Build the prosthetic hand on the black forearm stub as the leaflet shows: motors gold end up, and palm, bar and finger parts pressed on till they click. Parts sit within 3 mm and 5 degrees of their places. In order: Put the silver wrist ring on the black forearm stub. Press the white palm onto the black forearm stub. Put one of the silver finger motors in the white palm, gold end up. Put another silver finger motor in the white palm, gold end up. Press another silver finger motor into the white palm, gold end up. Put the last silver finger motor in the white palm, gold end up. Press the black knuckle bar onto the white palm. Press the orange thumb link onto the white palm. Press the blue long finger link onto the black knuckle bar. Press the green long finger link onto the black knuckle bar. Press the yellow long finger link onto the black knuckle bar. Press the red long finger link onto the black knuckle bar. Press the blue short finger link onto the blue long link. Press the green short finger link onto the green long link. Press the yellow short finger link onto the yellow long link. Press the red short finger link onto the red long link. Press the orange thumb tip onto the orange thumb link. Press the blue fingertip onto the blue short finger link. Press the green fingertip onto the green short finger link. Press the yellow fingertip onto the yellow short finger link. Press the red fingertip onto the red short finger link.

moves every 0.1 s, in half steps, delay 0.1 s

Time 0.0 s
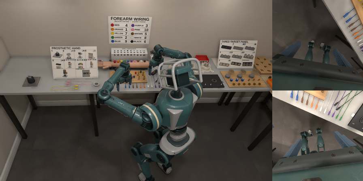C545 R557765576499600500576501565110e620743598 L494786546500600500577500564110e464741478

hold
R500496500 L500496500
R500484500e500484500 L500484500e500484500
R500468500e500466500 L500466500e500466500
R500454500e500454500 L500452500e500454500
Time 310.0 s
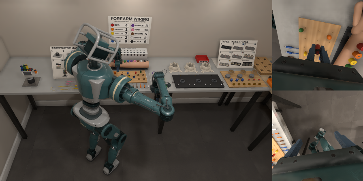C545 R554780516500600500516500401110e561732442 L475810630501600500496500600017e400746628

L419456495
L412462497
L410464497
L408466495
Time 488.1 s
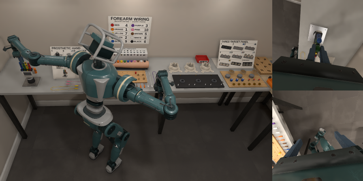C545 R561780520500600501515501401110e567733446 L275777599500600500492500600015e332728551

L501500501
hold
hold
hold
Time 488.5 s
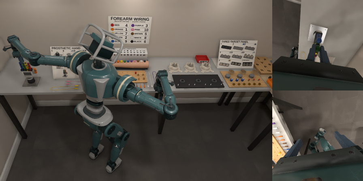C545 R561780521500600500515500401110e567733446 L275777599500600500492501600015e332728551

hold
L503504500
L503508500
L503512500
L501514501
L501512501
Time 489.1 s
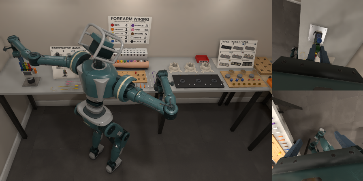C545 R561780520500600501515501401110e567733446 L275777599500600500492500600015e332728550

hold
hold
L501508501
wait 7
L499502501500500500500
L500504500
L503506500
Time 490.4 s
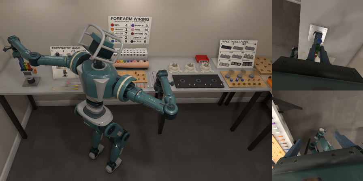C545 R561780521500600500515500401110e567733446 L275777599500600500492500600015e332728551

L503506500501500499500
L503506500500500497500
hold
L501506501
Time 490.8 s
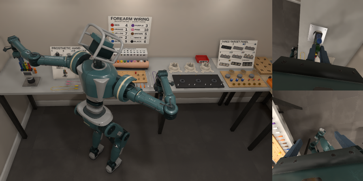C545 R561780521500600501515500401110e567733446 L275777599500600500492500600015e332728550

hold
L503504500
hold
hold
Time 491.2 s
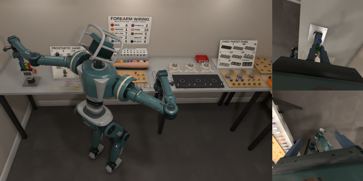C545 R561780521500600501515500401110e567733446 L275777599500600500492500600015e332728550

L503502500
hold
hold
L503500500
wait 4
L503498500
hold
L500498500
hold
hold
hold
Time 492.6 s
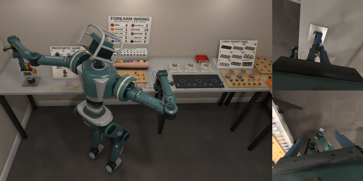C545 R561780521500600500515500401110e567733446 L275777599501600500492500600015e332728551

hold
L500498500500500500515
L500498500500500500512
hold
hold
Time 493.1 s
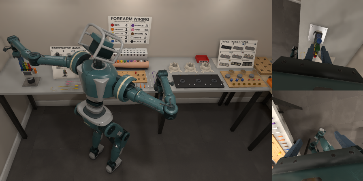C545 R561780521500600500515500401110e567733446 L275777599501600500492500600027e332728551

L500500500
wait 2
Re499488499 L500494500
L500488500
L501484499
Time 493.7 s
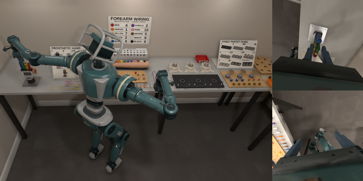C545 R561780521500600500515500401110e567732446 L275777599501600500492500600027e332727551

L501480499
L500480500
L500482500
L503476503
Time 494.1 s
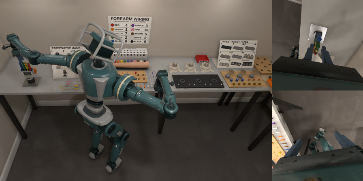C545 R561780521500600500515500401110e567732446 L276773599500600500492500600027e332725551

L508468503
L531468506
L554474509
L573484517
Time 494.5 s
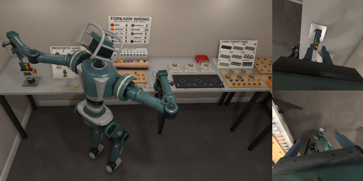C545 R561780521500600500515500401110e567732446 L278767600501600500492500600027e333722549

L586494522
L593498526e506508466
L596500526
L596500526
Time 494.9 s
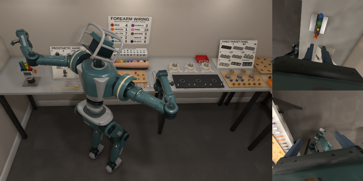C545 R561780521500600500515500401110e567732446 L296765604500600500492500600027e334721541

L595500525
L592502525
L590504526e497508503
L590506529
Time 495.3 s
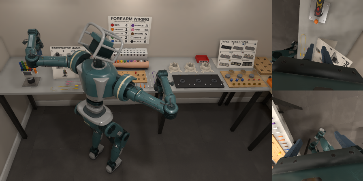C545 R561780521500600500515500401110e567732446 L316765609500600500492500600027e335721538

L592508530
L592512527
L593512529
L593510529e494502537
